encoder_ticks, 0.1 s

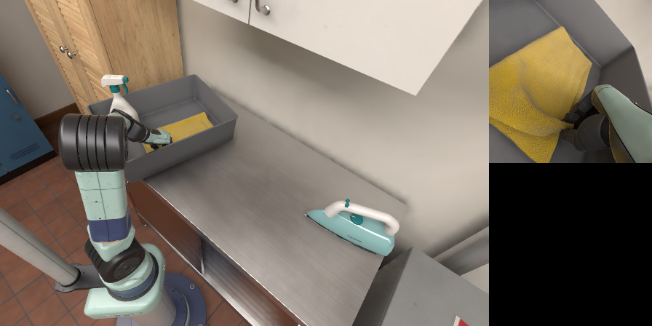R joints -41 12 58 119 -60 55 99, 93 421 30, 5 -3 -100, 83 55 3, 0, tips 15 38 125, 22 52 126, 4 40 122, -13 47 122, -27 49 109. Camera 290 -301 807, 12 64 -76, 99 -9 8
1585,2186,2711,3403,1365,2679,3178,0,15,38,125,22,52,126,4,40,122,-13,47,122,-27,49,109

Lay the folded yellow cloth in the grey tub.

1638,2139,2731,3412,1411,2605,3069,0,19,70,110,19,33,118,5,38,121,-13,47,122,-27,50,109
